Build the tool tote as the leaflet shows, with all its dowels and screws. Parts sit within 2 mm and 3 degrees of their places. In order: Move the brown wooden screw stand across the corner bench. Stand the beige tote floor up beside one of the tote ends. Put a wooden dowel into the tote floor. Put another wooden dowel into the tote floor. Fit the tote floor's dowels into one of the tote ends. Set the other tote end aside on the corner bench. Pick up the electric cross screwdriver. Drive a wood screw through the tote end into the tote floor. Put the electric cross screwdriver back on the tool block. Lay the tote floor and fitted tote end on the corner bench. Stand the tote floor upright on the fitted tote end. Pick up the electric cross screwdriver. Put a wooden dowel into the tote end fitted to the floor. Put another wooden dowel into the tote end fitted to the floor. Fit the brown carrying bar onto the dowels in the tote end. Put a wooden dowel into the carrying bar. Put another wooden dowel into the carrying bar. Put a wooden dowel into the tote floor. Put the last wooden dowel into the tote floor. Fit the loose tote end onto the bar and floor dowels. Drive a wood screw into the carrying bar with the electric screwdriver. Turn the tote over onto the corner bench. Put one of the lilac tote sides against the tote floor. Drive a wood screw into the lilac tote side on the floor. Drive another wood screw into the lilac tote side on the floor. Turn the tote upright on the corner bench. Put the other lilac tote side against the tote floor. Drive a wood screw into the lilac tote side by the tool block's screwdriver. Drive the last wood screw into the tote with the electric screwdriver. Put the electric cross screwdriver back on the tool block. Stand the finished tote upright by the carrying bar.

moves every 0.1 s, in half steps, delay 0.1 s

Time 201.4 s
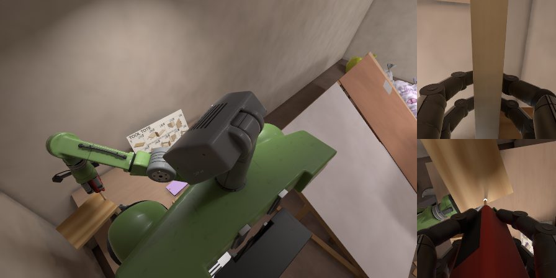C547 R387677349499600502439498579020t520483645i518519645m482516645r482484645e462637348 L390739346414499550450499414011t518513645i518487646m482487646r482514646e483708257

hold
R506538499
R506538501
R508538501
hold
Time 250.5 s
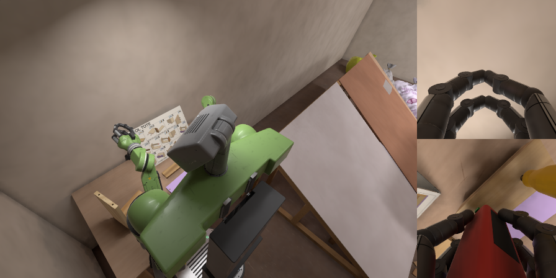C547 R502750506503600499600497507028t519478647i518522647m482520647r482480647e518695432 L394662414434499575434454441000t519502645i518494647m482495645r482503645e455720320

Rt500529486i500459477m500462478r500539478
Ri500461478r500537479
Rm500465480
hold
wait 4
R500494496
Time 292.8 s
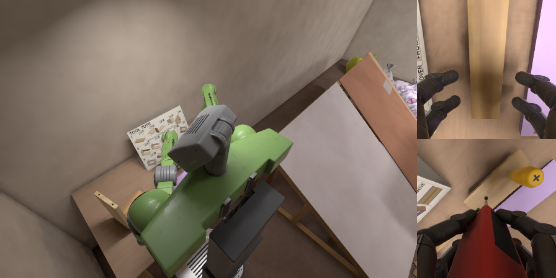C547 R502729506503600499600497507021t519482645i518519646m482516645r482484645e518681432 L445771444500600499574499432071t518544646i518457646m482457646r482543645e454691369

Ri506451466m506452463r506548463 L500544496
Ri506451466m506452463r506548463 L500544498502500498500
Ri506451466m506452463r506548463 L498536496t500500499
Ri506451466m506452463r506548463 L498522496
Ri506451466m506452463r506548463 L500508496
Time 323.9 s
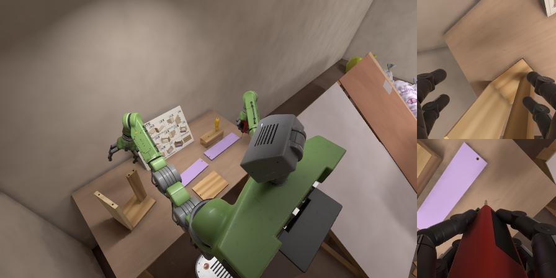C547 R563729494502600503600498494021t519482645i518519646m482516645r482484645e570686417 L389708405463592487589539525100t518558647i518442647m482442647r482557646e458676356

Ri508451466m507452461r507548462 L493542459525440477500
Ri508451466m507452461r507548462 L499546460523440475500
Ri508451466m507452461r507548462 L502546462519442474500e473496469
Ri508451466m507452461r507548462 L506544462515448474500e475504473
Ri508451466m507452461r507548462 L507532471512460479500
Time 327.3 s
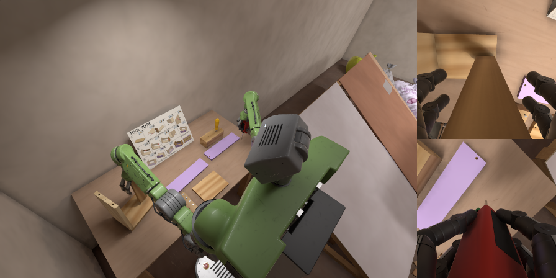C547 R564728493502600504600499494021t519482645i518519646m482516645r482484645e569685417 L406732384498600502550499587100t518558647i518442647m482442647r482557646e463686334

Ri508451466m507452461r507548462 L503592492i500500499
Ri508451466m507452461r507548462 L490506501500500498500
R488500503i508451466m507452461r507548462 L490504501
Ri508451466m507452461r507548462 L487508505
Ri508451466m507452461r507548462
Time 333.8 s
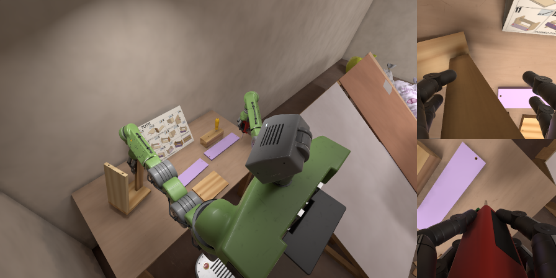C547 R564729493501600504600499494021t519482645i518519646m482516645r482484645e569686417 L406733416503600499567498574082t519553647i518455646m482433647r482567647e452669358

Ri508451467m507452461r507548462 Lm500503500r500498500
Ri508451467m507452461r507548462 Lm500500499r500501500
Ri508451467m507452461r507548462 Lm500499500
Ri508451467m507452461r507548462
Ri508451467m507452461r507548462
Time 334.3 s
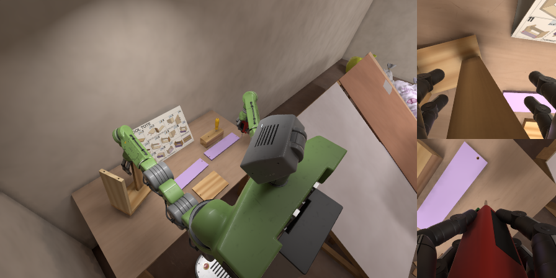C547 R563728493502600504600498494021t519482645i518519646m482516645r482484645e569686417 L400732413503600500563498578105t519560647i518440646m482440646r482560647e451670356

Ri508451467m507452461r507548462
Ri508451467m507452461r507548462
Ri508451467m507452461r507548462
Ri508451467m507452461r507548462
Ri508451467m507452461r507548462 Lr500501500
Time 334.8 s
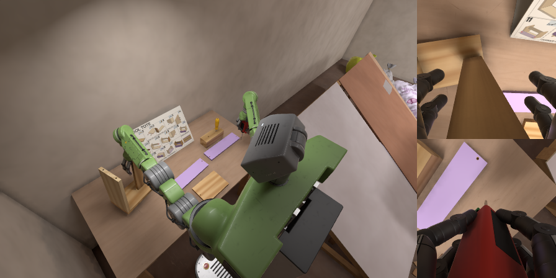C547 R563729494502600504600498494021t519482645i518519646m482516645r482484645e570686417 L400732413503600501563498577105t519561647i518440646m482439647r482560647e452670356

Ri508451467m507452461r507548462
Ri508451467m507452461r507548462 L503508494t500506500i500494500m500493500r500507499
Ri508451467m507452461r507548462e500496502 L499508488t500511500i500489500m500486499r500514499e498516500
Ri508451467m507452461r507548462e500494502 L494508483t500512500i500487500m500483498r500517498e496522496
Ri508451467m507452461r507548462e500494502 L492508479i500492500m500486498r500514498e495522493
Ri508451467m507452461r507548462e498494502 L493508477r500508499e495518493
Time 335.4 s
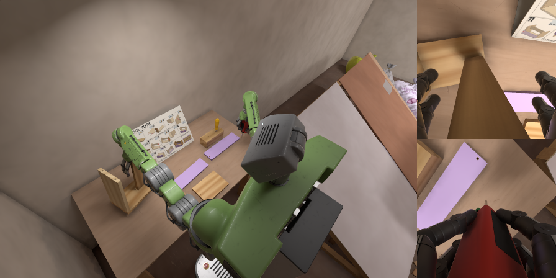C547 R563729494502600503600498494021t519482645i518519646m482516645r482484645e570685417 L399732412502600501563498577125t519571647i518429646m482427646r482574646e451672355

Ri508451467m507452461r507548462e498494502 L493508477r500503500e495516493
Ri508451467m507452461r507548462 L491506477m500501501r500499501
Ri508451467m507452461r507548462 L490506479m500503502r500496502
Ri508451467m507452461r507548462 L490506479m500504502r500495502
Ri508451467m507452461r507548462 L492504479m500505502r500495501
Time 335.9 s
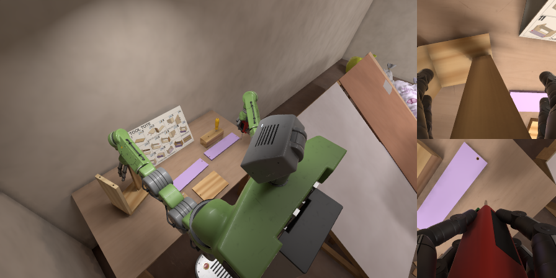C547 R563729494502600504600498494021t519482645i518519646m482516645r482484645e570684417 L396732407503600501563497577126t519574647i518426646m482419645r482580645e450676352

Ri508451467m507452461r507548462 L494504481m500505501r500496500
Ri508451467m507452461r507548462 L494504483m500503500r500497499
Ri508451467m507452461r507548462 Lr500498499
Ri508451467m507452461r507548462 L497500490
Ri508451467m507452461r507548462 L499496492
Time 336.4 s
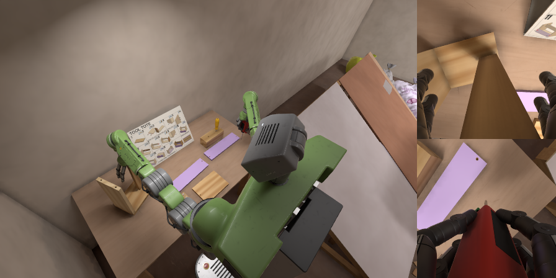C547 R563729494502600503600498494021t519482645i518519646m482516645r482484645e570684417 L395732405502600500563499577126t519574647i518426646m482426647r482573646e450676351

Ri508451467m507452461r507548462 L499488492r500501500
Ri508451467m507452461r507548462 L499484494
Ri508451467m507452461r507548462 L501482494r500501501
Ri508451467m507452461r507548462 L503488494
Ri508451467m507452461r507548462 Lt500501499
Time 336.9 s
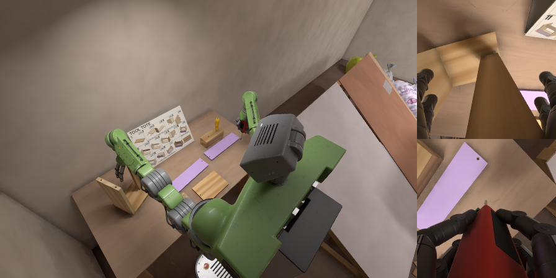C547 R563729494502600503600498494021t519482645i518519646m482516645r482484645e570684416 L395730404502600500563499578126t519574647i518426646m482426647r482574646e450674351

Ri508451467m507452461r507548462 L500498496
Ri508451467m507452461r507548462
Ri508451467m507452461r507548462
Ri508451467m507452461r507548462 L504494496t500500501
Ri508451467m507452461r507548462 L506488499
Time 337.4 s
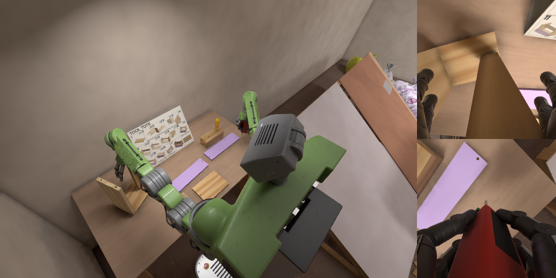C547 R563729494502600503600498494021t519482645i518519646m482516645r482484645e570684416 L395729404503600500563498578126t519575646i518426646m482426647r482574647e450674351

Ri508451467m507452461r507548462 L510480501
Ri508451467m507452461r507548462 L512470501t500499500
Ri508451467m507452461r507548462 L510454501
Ri508451467m507452461r507548462 L506438499
Ri508451467m507452461r507548462 L502426496
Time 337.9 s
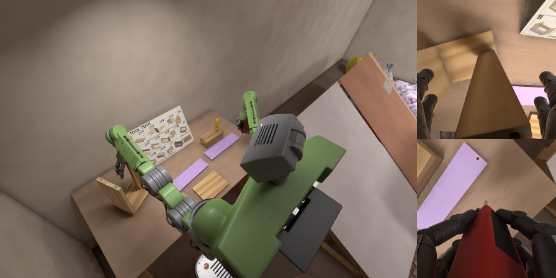C547 R563729494502600503600498494021t519482645i518519646m482516645r482484645e570684416 L397723405502600500563498578126t519574647i518426646m482426647r482574647e451670351

Ri508451467m507452461r507548462 L500420496
Ri508451467m507452461r507548462 L500426496
Ri508451467m507452461r507548462 L503440494
Ri508451467m507452461r507548462 L503464494
Ri508451467m507452461r507548462 L501484494
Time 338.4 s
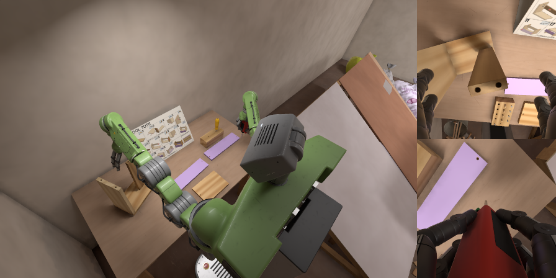C547 R563729494502600503600498494021t519482645i518519646m482516645r482484645e570684416 L397705405502600500563498578126t519574647i518426646m482426647r482574647e450656352

Ri508451467m507452461r507548462
Ri508451467m507452461r507548462
Ri508451467m507452461r507548462
Ri508451467m507452461r507548462
Ri508451467m507452461r507548462
Ri508451467m507452461r507548462 L503498494
Ri508451467m507452461r507548462
Ri508451467m507452461r507548462
Ri508451467m507452461r507548462 L501498494
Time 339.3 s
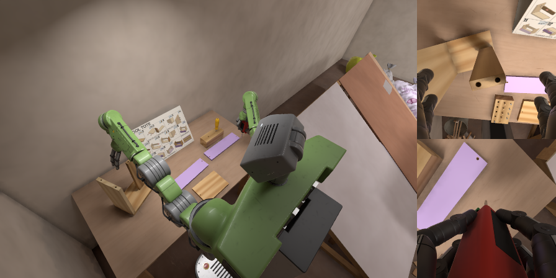C547 R563729494502600503600498494021t519482645i518519646m482516645r482484645e570684416 L397703405503600500563498578126t519574647i518426646m482426647r482574647e450655352

Ri508451467m507452461r507548462
Ri508451467m507452461r507548462 L500496496t500497500i500504500m500504500r500497500
Ri508451467m507452461r507548462 L504486504500502500500t500491500i500509500m500509500r500491500
Ri508451466m507452461r507548462 L506472515t500488500i500512500m500512500r500489500e494486517
Ri508451466m507452461r507548462 L517456528500506500500t500490500i500512500m500511500r500489500e497482528
Ri508451467m507452461r507548462 L530452536502512500500t500492500i500512500m500511500r500490500e504480531
Ri508451467m507452461r507548462e498494502 L552468534502518500500t500494500i500512500m500511500r500489500e521500525
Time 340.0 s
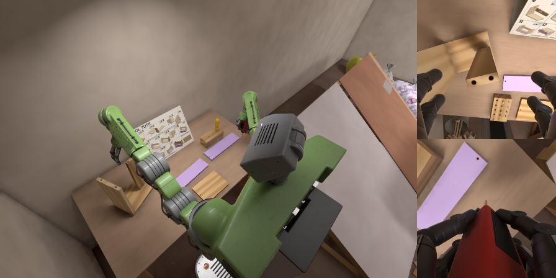C547 R563729494502600503600498494021t519482645i518519646m482516645r482484645e570684416 L398698409503600500565498576108t519562647i518438647m482438647r482563647e450652355

Ri508451467m507452461r507548462 L575496527500522500500t500495500i500512500m500511500r500489500
Ri508451467m507452461r507548462 L591530513500524502500t500494500i500512499m500511500r500490500
Ri508451466m507452461r507548462 L597550499500526502500t500493499i500512493m500511496r500489497
Ri508451466m507452461r507548462 L598570487500526500500t500492499i500512488m500511492r500489493
Ri508451467m507452461r507548462 L593574483500526498500t500492499i500512485m500512486r500488488
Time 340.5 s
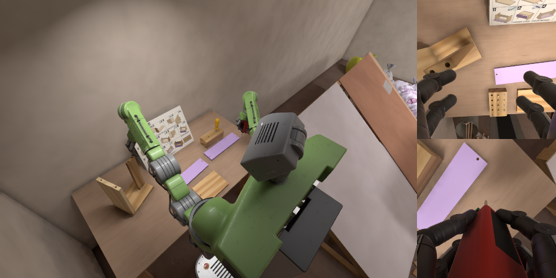C547 R563729494502600503600498494021t519482645i518519646m482516645r482484645e570683416 L417700416501600500578499562080t519552647i518457645m482454646r482547647e461660356

Ri508451467m507452461r507548462 L589580480500524498500t500491496i500511490m500512487r500488486
Ri508451467m507452461r507548462 L585582478498522498500t500491493i500511495m500511491r500489490
Ri508451466m507452461r507548462 L581584475498522500500t500491490i500510499m500511497r500490495
Ri508451466m507452461r507548462 L577586475498522500500t500488488i500512500m500510499r500490499
Ri508451467m507452461r507548462 L574590470500520498500t500489491i500505499m500511499r500488499
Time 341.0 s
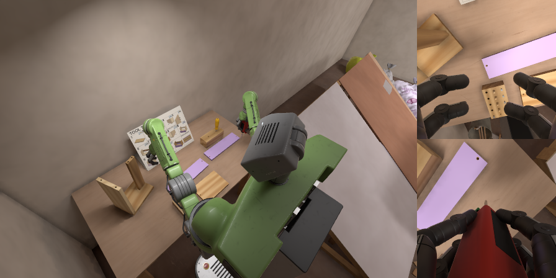C547 R563729494502600503600498494021t519482645i518519646m482516645r482484645e570683416 L440720412500600500590500544048t518538640i518474631m482473631r482528631e477680347

Ri508451467m507452461r507548462 L569592464500516498500t500491495i500506500m500506500r500495500
Ri508451467m507452461r507548462 L556594454500512500500t500494499m500505500r500495500
Ri508451466m507452461r507548462 L542596451498508500500t500495500i500503500r500496500
Ri508451466m507452461r507548462 L527598445498504498500t500493500
Ri508451467m507452461r507548462 L519596442500502498500t500494500r500498500
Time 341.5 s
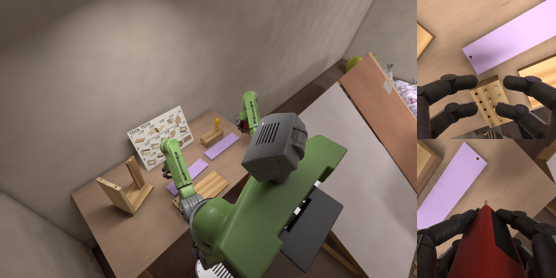C547 R563729494502600503600498494021t519482645i518519646m482516645r482484645e569683416 L455741404500600500595500533027t518525631i518483631m482482631r482519631e488698334

Ri508451467m507452461r507548462 L513592441t500494500
Ri508451467m507452461r507548462 L512582447t500499499i500502499m500502499r500499499
R500496496i508451466m507452461r507548462 L509560461t500497498i500506497m500506497r500494497
Ri508451466m507452461r507548462 L507536475t500498500i500501500m500501500r500500499
Ri508451467m507452461r507548462 L503516488t500497499i500503499m500503499r500497499
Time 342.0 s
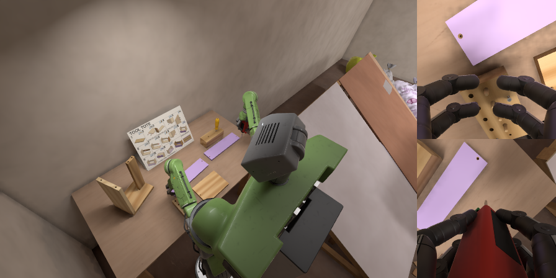C547 R563729494502600503600498494021t519482645i518519646m482516645r482484645e569683416 L459766390501600500595499531017t518518630i518485630m482485630r482515630e494711321

Ri508451467m507452461r507548462 L501506494t500499501i500497502m500497502r500503502
Ri508451467m507452461r507548462
Ri508451466m507452461r507548462 Lm500497501
Ri508451466m507452461r507548462 Li500499500
Ri508451467m507452461r507548462
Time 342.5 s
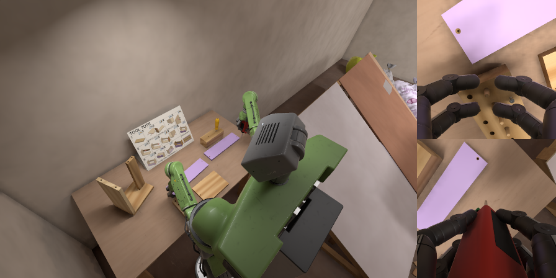C547 R563729494502600503600498494021t519482645i518519646m482516645r482484645e569683416 L460768389501600500595499531016t518516631i518484631m482484631r482516631e494712320

Ri508451467m507452461r507548462 L500498498
Ri508451467m507452461r507548462
Ri508451466m507452461r507548462 L498498498
Ri508451466m507452461r507548462
Ri508451467m507452461r507548462
Ri508451467m507452461r507548462 Le500488502
Ri508451467m507452461r507548462 L500502498
Ri508451466m507452461r507548462 L502506498
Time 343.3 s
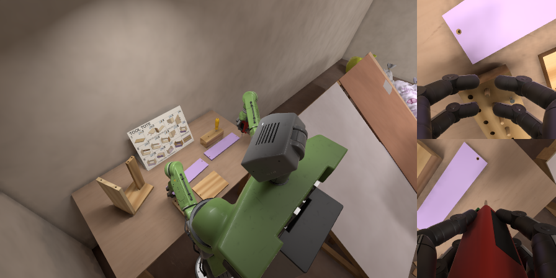C547 R563729494502600503600498494021t519482645i518519646m482516645r482484645e569683416 L459768389501600500595499531016t518516631i518484630m482484631r482516631e494711320

Ri508451466m507452461r507548462 L502516498
Ri508451466m507452460r507548461 L502522498
Ri508451467m507452461r507548462 L500528498
Ri508451467m507452461r507548462 L500526496500502502500
Ri508451467m507452461r507548462 L500520496
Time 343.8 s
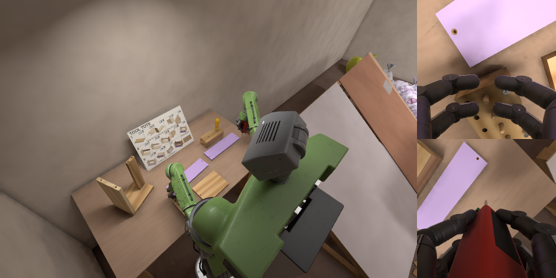C547 R563729494502600503600498494021t519482645i518519646m482516645r482484645e570683416 L460773389501600500595499531016t518516631i518484630m482484631r482516631e494712320

Ri508451466m507452460r507548461 L500514496500500500500
Ri508451466m507452460r507548461 L500508498
Ri508451466m507452460r507548461
Ri508451467m507452461r507548462
Ri508451467m507452461r507548462
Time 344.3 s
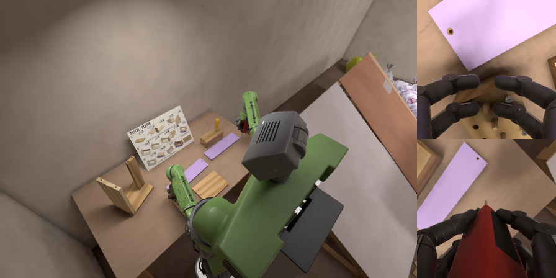C547 R563729494502600503600498494021t519482645i518519646m482516645r482484645e569683416 L460776389500600499595500531016t518516631i518484630m482484631r482516631e494713320

Ri508451466m507452460r507548461 Lt500499500m500501500r500499500
Ri508451466m507452460r507548461 L500498496t500494500i500505500m500505500r500495500
Ri508451466m507452460r507548461
Ri508451466m507452460r507548461 Li500505500m500505500r500495500
Ri508451466m507452460r507548461 Lt500497500i500505500m500505500r500495500
Ri508451466m507452460r507548461 Lt500497500i500505500m500505500r500495500
Ri508451466m507452460r507548461 Lt500497500i500505500m500500499r500500499
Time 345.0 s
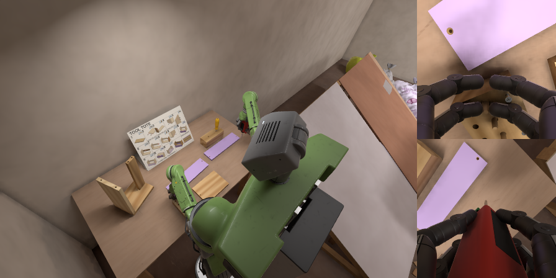C547 R563729494502600503600498494021t519482645i518519646m482516645r482484645e569683416 L460776389500600500595500531004t518510631i518490631m482489631r482511631e494713320

Ri508451466m507452460r507548461 Lt500496500i500505500m500500499r500500499
Ri508451466m507452460r507548461 Lt500500499i500501499m500503498r500497498
Ri508451466m507452460r507548461 Lt500499498i500503497m500507497r500493497
Ri508451466m507452460r507548461 Lt500498498i500504497m500508497r500492497
Ri508451466m507452460r507548461 Lt500498498i500504497r500493497
Ri508451466m507452460r507548461
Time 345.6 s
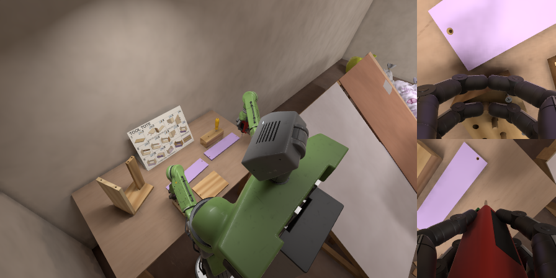C547 R563729494502600503600498494021t519482645i518519646m482516645r482484645e569683416 L460776389500600499595500531000t518507630i518494629m482490631r482509631e494713320

Ri508451466m507452460r507548461
Ri508451466m507452460r507548461
Ri508451466m507452460r507548461
Ri508451466m507452460r507548461
Ri508451466m507452460r507548461
Ri508451466m507452460r507548461
Ri508451466m507452460r507548461
Ri508451466m507452460r507548461 L500496498
Ri508451466m507452460r507548461 L498492498
Ri508451466m507452460r507548461 L498484498
Ri508451466m507452460r507548461 L500476496
Ri508451466m507452460r507548461 L498466502500502500500
Ri508451466m507452460r507548461 L495460511500504500500
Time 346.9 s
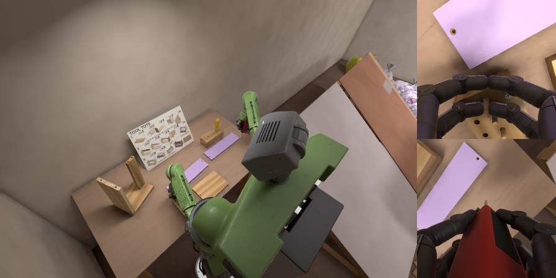C547 R563729494502600503600498494021t519482645i518519646m482516645r482484645e569683416 L460773389500600500595500531000t518507630i518495629m482490631r482509631e494712320

Ri508451466m507452460r507548461 L482454532500512500500
Ri508451466m507452460r507548461 L468454553500520498500
Ri508451466m507452460r507548461 L450452569500528498500
Ri508451466m507452460r507548461 L437452577500534498500
Ri508451466m507452460r507548461 L429448576502538500500
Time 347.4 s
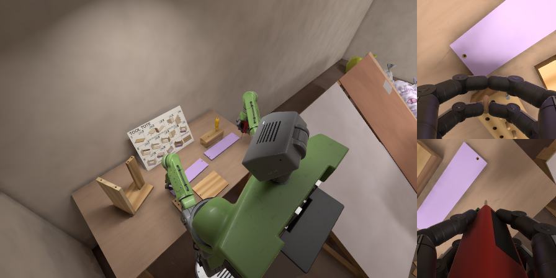C547 R563729494502600504600498494021t519482645i518519646m482516645r482484645e569683416 L453762399501600499598499518000t518507630i518495629m482490631r482509631e488706331

Ri508451466m507452460r507548461 L424442568502538500500
Ri508451466m507452460r507548461 L421432555502540500500
Ri508451466m507452460r507548461 L420424547504540500500
Ri508451466m507452460r507548461 L421420535504540500500
Ri508451466m507452460r507548461 L423418525504538502500
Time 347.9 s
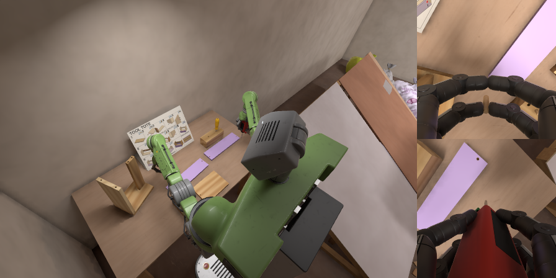C547 R563729494502600504600498494021t519482645i518519646m482516645r482484645e570683416 L434747417502600499599498483000t518507630i518495629m482490631r482509631e473691351

Ri508451466m507452460r507548461 L426414513502536502500
Ri508451466m507452460r507548461 L429412504502536502500
Ri508451466m507452460r507548461 L432410494502534500500
Ri508451466m507452460r507548461 L435408484502534500500
Ri508451466m507452460r507548461 L440408479502532502500
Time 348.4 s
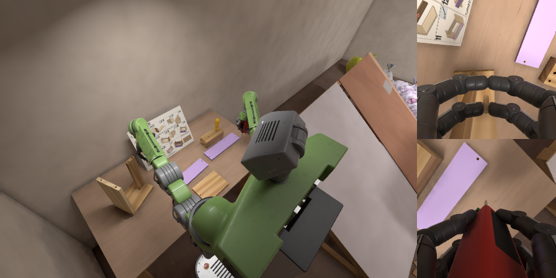C547 R563729494502600504600498494021t519482645i518519646m482516645r482484645e570683416 L414725421502600499588498452000t518507630i518495629m482490631r482509631e460672359

Ri508451466m507452460r507548461e498496504 L447412474502530502500e464452500
Ri508451466m507452460r507548461 L459430473502524502500e472464499
Ri508451466m507452460r507548461 L473452477502518502500e482474498
Ri508451466m507452460r507548461 L486472482500510500500
Ri508451466m507452460r507548461
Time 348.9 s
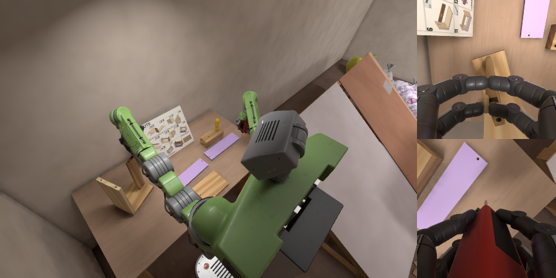C547 R563729494502600504600498494021t519482645i518519646m482516645r482484645e570682416 L402706416500600500574500432000t518507630i518495629m482490631r482509631e452659359

Ri508451466m507452460r507548461
Ri508451466m507452460r507548461
Ri508451466m507452460r507548461
Ri508451466m507452460r507548461
Ri508451466m507452460r507548461
Ri508451466m507452460r507548461 L503498492
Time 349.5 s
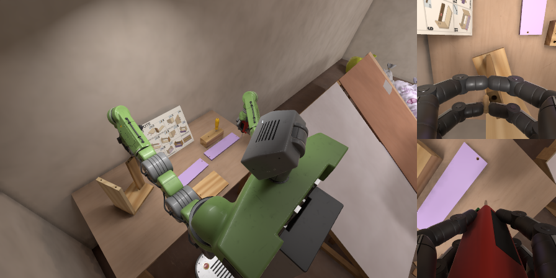C547 R563729494502600503600498494021t519482645i518519646m482516645r482484645e570682416 L401705415501600500573499431000t518507630i518495629m482490631r482509631e451658358

Ri508451466m507452460r507548461
Ri508451466m507452460r507548461
Ri508451466m507452460r507548461
Ri508451466m507452460r507548461
Ri508451466m507452460r507548461 L503500492
Ri508451466m507452460r507548461 L505500489
Ri508451466m507452460r507548461 L508502483
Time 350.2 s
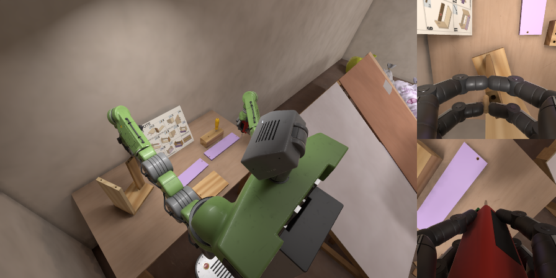C547 R563729494502600503600498494021t519482645i518519646m482516645r482484645e570682416 L401705415501600500573499431000t518507630i518495629m482490631r482509631e452659358

Ri508451466m507452460r507548461 L508504481
Ri508451466m507452460r507548461 L508504483
Ri508451466m507452460r507548461 L505500489500498502500
Ri508451466m507452460r507548461
Ri508451466m507452460r507548461 L502500496500500500500
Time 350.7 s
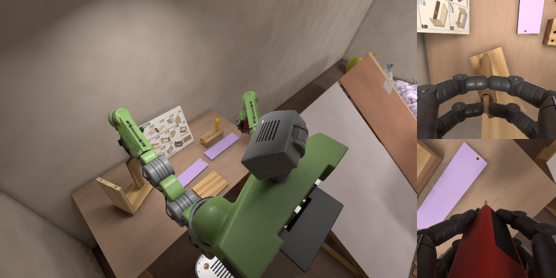C547 R563729494502600503600498494021t519482645i518519646m482516645r482484645e570682416 L403705412500600500573500432000t518507630i518495629m482490631r482509631e453661356

Ri508451466m507452460r507548461
Ri508451466m507452460r507548461 L501498494
Ri508451466m507452460r507548461 L499502492
Ri508451466m507452460r507548461 L495510491500502498500
Ri508451466m507452460r507548461 L495514491
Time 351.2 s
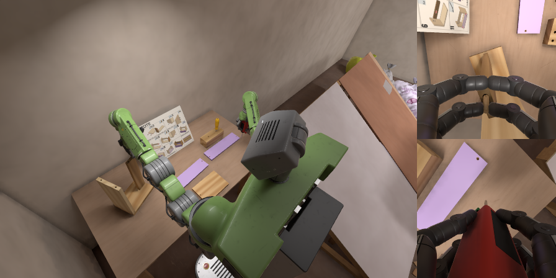C547 R563729494502600503600498494021t519482645i518519646m482516645r482484645e570682416 L403706412500600500573500432000t518507630i518495629m482490631r482509631e453662356

Ri508451466m507452460r507548461 L497512494
Ri508451466m507452460r507548461 L501508494
Ri508451466m507452460r507548461
Ri508451466m507452460r507548461
Ri508451466m507452460r507548461
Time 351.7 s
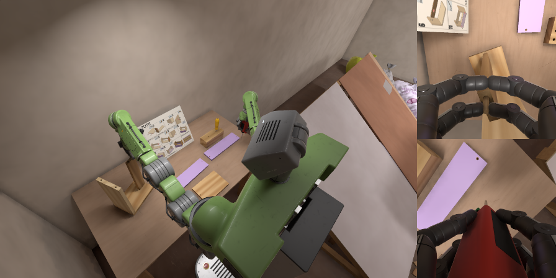C547 R563729494502600503600498494021t519482645i518519646m482516645r482484645e570682416 L402708411500600500572500431000t518507630i518495629m482490631r482509631e453663356

Ri508451466m507452460r507548461
Ri508451466m507452460r507548461 Lt500499499i500502499m500505497r500495497
Ri508451466m507452460r507548461 Lt500503500i500496500m500500499r500500499
Ri508451466m507452460r507548461 Lt500507501i500491501m500495500r500505500
Ri508451466m507452460r507548461 Lt500508501i500490501m500494500r500506500
Ri508451466m507452460r507548461 Lm500494501r500507501
Ri508451466m507452460r507548461 Lr500504500
Ri508451466m507452460r507548461 Lm500499500r500501500
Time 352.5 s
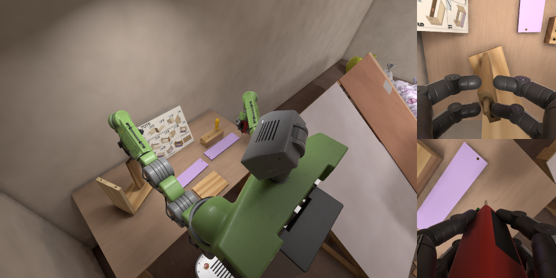C547 R563729494502600503600498494021t519482645i518519646m482516645r482484645e570682416 L402709411501600499572499431012t518514630i518487630m482486630r482514630e453663356

Ri508451466m507452460r507548461
Ri508451466m507452460r507548461
Ri508451466m507452460r507548461 L500496496
Ri508451466m507452460r507548461 L500488496
Ri508451466m507452460r507548461 L500478496
Ri508451466m507452460r507548461 L502476496500498500500
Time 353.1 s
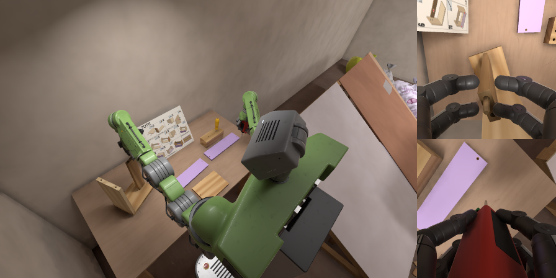C547 R563729494502600503600498494021t519482645i518519646m482516645r482484645e570682416 L402708411501600500572499431016t518516630i518484630m482484630r482516630e453662356

Ri508451466m507452460r507548461 L502480496
Ri508451466m507452460r507548461 L502488496
Ri508451466m507452460r507548461
Ri508451466m507452460r507548461
Ri508451466m507452460r507548461 L501498494
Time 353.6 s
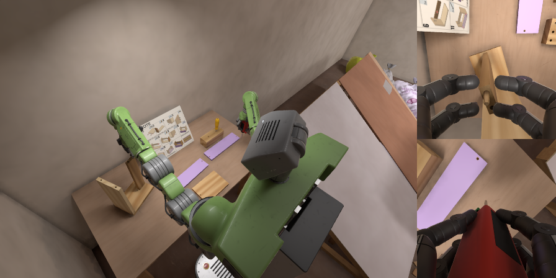C547 R563729494502600503600498494021t519482645i518519646m482516645r482484645e570682416 L402704412501600499573499432016t518516630i518484630m482484630r482516630e453659356

Ri508451466m507452460r507548461 Lt500499500
Ri508451466m507452460r507548461 Lt500494500i500505500m500505500r500495500
Ri508451466m507452460r507548461 Lt500495500
Ri508451466m507452460r507548461 Lt500496500m500505500
Ri508451466m507452460r507548461 Lt500497500i500505500m500505500r500495500
Ri508451466m507452460r507548461 Lt500497500i500505500m500505500r500495500
Ri508451466m507452460r507548461 Lt500497500i500505500m500505500r500495500
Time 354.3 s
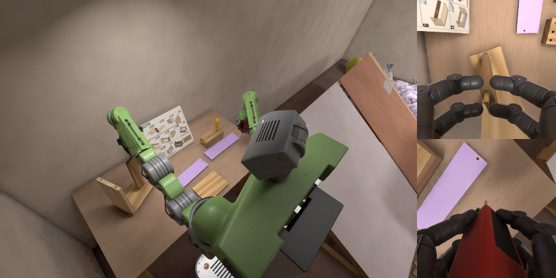C547 R563729494502600503600498494021t519482645i518519646m482516645r482484645e570682416 L402704412501600499573499432006t518511630i518489630m482489630r482511630e453659356

Ri508451466m507452460r507548461 Lt500496500i500505500m500505500r500495500
Ri508451466m507452460r507548461 Lt500496500
Ri508451466m507452460r507548461 Lt500498498i500504497m500505497r500496497
Ri508451466m507452460r507548461 L501500494502500502500t500490493i500516489m500516489r500484489
Ri508451466m507452460r507548461 L501502494t500483486i500526478m500526478r500474478
